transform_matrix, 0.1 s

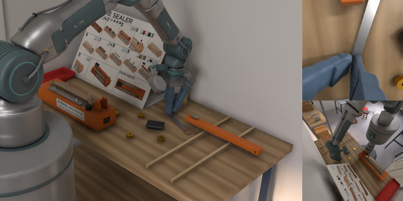R 670 107 16, -6 1 -100, -97 25 6, 4. Base. Camera -418 -1043 895, 58 67 -47, 77 -64 4
matrix: -0.255 -0.965 -0.055 0.670 -0.967 0.254 0.014 0.107 0.001 0.057 -0.998 0.016; gripper: 0.004
base: 0.000 0.000 0.000

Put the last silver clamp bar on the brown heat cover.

matrix: -0.332 -0.942 -0.046 0.669 -0.943 0.332 0.015 0.099 0.001 0.048 -0.999 0.013; gripper: 0.007
